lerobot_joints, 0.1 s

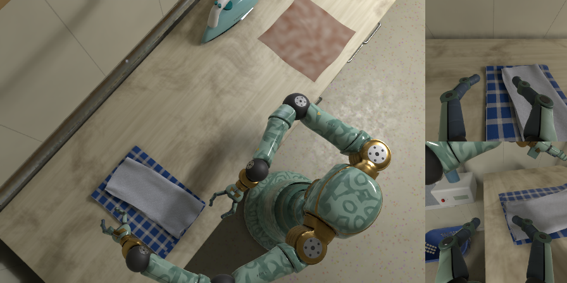R joints 98 3 -81 105 60 -34 125, 319 256 119, 10 93 -35, 99 -11 0, 39, tips 0 -25 96, 0 25 97. L joints 108 72 -87 60 111 -42 63, 556 475 129, 89 -11 -44, -12 -99 0, 39, tips 0 25 96, 0 -25 97. Torso joints 271. Camera 324 270 1110, 14 -17 -98, -77 -63 0
{"right_j1.pos": 98.5, "right_j2.pos": 2.6, "right_j3.pos": -81.2, "right_j4.pos": 105.2, "right_j5.pos": 59.6, "right_j6.pos": -34.1, "right_j7.pos": 125.1, "right_grip.pos": 47, "right_thumb_x.pos": 0.0, "right_thumb_y.pos": -25.1, "right_thumb_z.pos": 96.5, "right_index_x.pos": 0.0, "right_index_y.pos": 24.7, "right_index_z.pos": 97.0, "left_j1.pos": 108.0, "left_j2.pos": 71.6, "left_j3.pos": -87.4, "left_j4.pos": 60.5, "left_j5.pos": 111.5, "left_j6.pos": -41.9, "left_j7.pos": 62.5, "left_grip.pos": 47, "left_thumb_x.pos": 0.0, "left_thumb_y.pos": 25.3, "left_thumb_z.pos": 96.4, "left_index_x.pos": 0.0, "left_index_y.pos": -24.8, "left_index_z.pos": 96.8, "t1.pos": 270.9}

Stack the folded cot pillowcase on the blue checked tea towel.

{"right_j1.pos": 98.8, "right_j2.pos": 5.8, "right_j3.pos": -80.5, "right_j4.pos": 108.4, "right_j5.pos": 61.1, "right_j6.pos": -34.5, "right_j7.pos": 124.6, "right_grip.pos": 47, "right_thumb_x.pos": 0.0, "right_thumb_y.pos": -25.4, "right_thumb_z.pos": 96.4, "right_index_x.pos": 0.0, "right_index_y.pos": 24.7, "right_index_z.pos": 97.0, "left_j1.pos": 108.9, "left_j2.pos": 72.7, "left_j3.pos": -87.2, "left_j4.pos": 61.8, "left_j5.pos": 110.6, "left_j6.pos": -42.8, "left_j7.pos": 63.5, "left_grip.pos": 47, "left_thumb_x.pos": 0.0, "left_thumb_y.pos": 26.1, "left_thumb_z.pos": 96.5, "left_index_x.pos": 0.0, "left_index_y.pos": -24.9, "left_index_z.pos": 96.8, "t1.pos": 270.9}
